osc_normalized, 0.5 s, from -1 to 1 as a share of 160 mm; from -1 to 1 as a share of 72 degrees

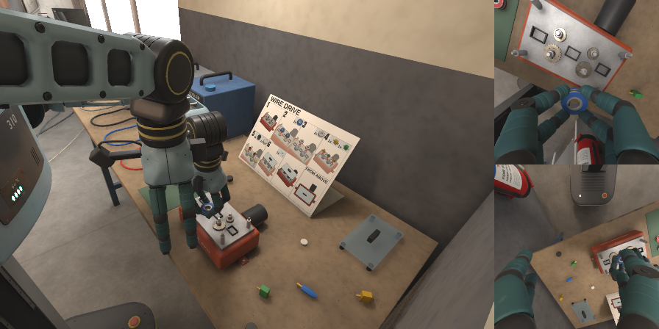R 380 -159 1150, 0 0 -100, 0 100 0, 112, tips 19 -66 131, 19 66 131, -19 66 131, -19 -66 131. L 456 -10 988, -1 0 -100, 76 -64 -1, 12, tips 19 12 130, 19 -16 130, -19 -17 130, -19 10 131. Base. Camera 388 -466 1456, 27 76 -58, 95 -29 6

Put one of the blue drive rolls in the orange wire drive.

[0.000, 0.000, 0.000, 0.000, 0.000, 0.000, -1.00, 0.000, 0.000, 0.000, 0.000, 0.000, 0.000, 0.000, 0.000, 0.000, 0.000, 0.000, 0.000, 0.002, -0.013, 0.000, -0.004, -0.002, 0.011, 1.00, 0.000, 0.000, 0.000, 0.000, 0.000, -0.006, 0.000, 0.000, -0.006, 0.000, 0.000, -0.006, 0.000, 0.000, 0.000]
